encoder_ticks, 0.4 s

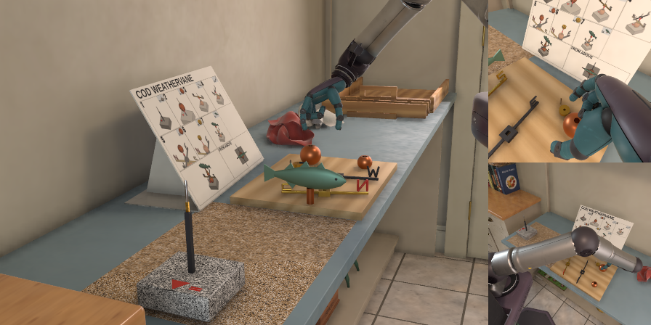R joints 76 67 10 60 39 69 -78, 376 -464 926, 4 49 -87, 100 -6 1, 47, tips 15 4 124, 16 89 125, 6 44 74, -10 40 66, -22 39 60. Torso joints 755. Base. Camera 557 988 1257, 1 -96 -28, -100 0 -3
2917,2814,2163,2728,2491,2835,1166,47,15,4,124,16,89,125,6,44,74,-10,40,66,-22,39,60,755,0,0,2048

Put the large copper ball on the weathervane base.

2909,2880,2149,2566,2499,2870,1265,47,15,5,124,16,89,125,6,43,74,-10,40,66,-21,39,60,755,0,0,2048
